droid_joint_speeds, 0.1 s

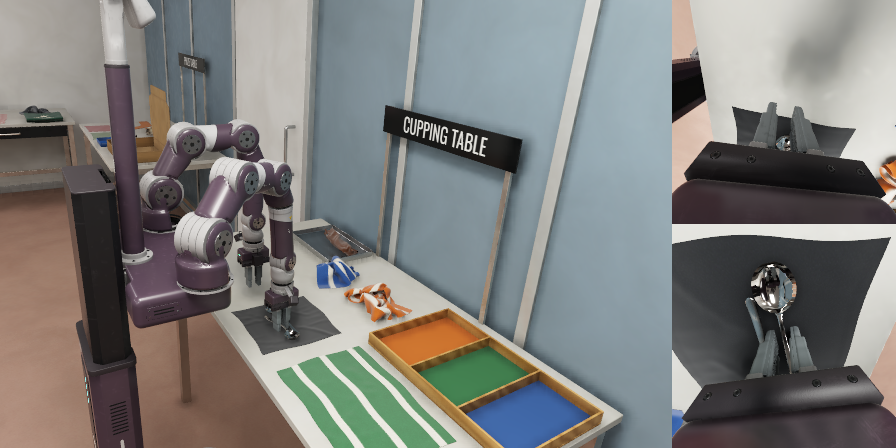R joints -32 45 44 84 2 7 -68, 347 -11 15, -1 0 -100, -99 -12 1, 20. L joints 0 30 47 103 5 1 -95, 341 188 73, 0 0 -100, 100 0 0, 22. Torso joints 802. Base. Camera -264 -1235 885, 51 78 -36, 85 -52 6

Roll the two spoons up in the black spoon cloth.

[0.00, 0.01, 0.00, -0.01, 0.00, 0.00, -0.01, 0.79, 0.00, 0.00, 0.00, 0.00, 0.00, 0.00, 0.00, 0.76, 0.000, 0.000, 0.000, 0.00]
